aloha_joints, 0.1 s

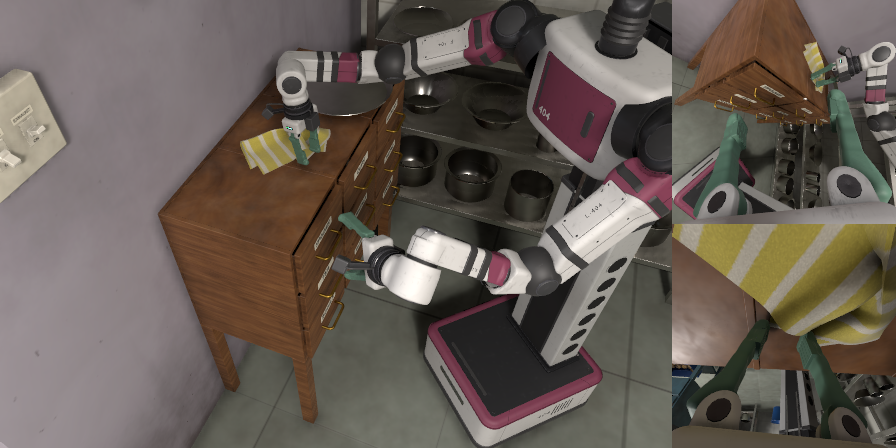R joints 42 44 47 -141 104 39, 493 -397 915, -10 9 -99, -82 -58 3, 37. L joints 40 2 88 61 -89 30, 549 -4 1007, 15 -87 -47, -11 -49 87, 100. Torso joints 797. Camera 813 620 1818, -24 -63 -74, -92 38 -3
[0.693, 0.034, 1.530, 1.058, -1.557, 0.525, 1.00, 0.734, 0.768, 0.813, -2.456, 1.809, 0.675, 0.37, 0.797]

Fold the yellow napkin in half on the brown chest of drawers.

[0.694, 0.034, 1.529, 1.058, -1.557, 0.525, 1.00, 0.727, 0.763, 0.808, -2.459, 1.795, 0.673, 0.37, 0.797]
